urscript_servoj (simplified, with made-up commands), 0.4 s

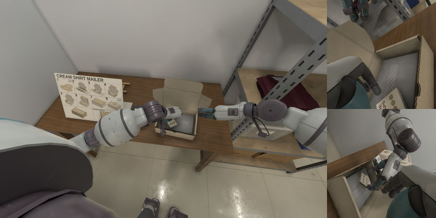R joints 77 61 -94 117 105 -25 -89, 555 -95 192, 52 30 -80, -37 92 11, 115, tips 22 -10 153, 30 125 155, 6 125 154. L joints 18 39 -38 123 18 -65 5, 518 120 72, 21 17 -96, -74 67 -4, 32, tips 20 -22 145, 23 -93 148, 8 -56 79. Torso joints 564. Base. Camera 104 24 755, 56 20 -80, 33 -94 0
right: servoj([1.3357, 1.0578, -1.6408, 2.0395, 1.8300, -0.4408, -1.5466])
right: rq_move(10)
right: set_thumb([0.022, -0.010, 0.153])
right: set_index([0.030, 0.125, 0.155])
right: set_middle([0.006, 0.125, 0.154])
left: servoj([0.3111, 0.6833, -0.6687, 2.1528, 0.3190, -1.1273, 0.0956])
left: rq_move(187)
left: set_thumb([0.020, -0.022, 0.145])
left: set_index([0.023, -0.093, 0.148])
left: set_middle([0.008, -0.056, 0.079])
set_torso([0.564])
set_base([0.000, 0.000, 0.0000])

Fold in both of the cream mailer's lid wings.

right: servoj([1.3360, 1.0565, -1.6417, 2.0387, 1.8287, -0.4407, -1.5447])
left: servoj([0.3674, 0.8184, -0.6353, 2.2427, 0.5898, -1.0975, -0.0337])
left: rq_move(151)
left: set_thumb([0.020, -0.009, 0.153])
left: set_index([0.022, -0.107, 0.154])
left: set_middle([0.008, -0.055, 0.091])
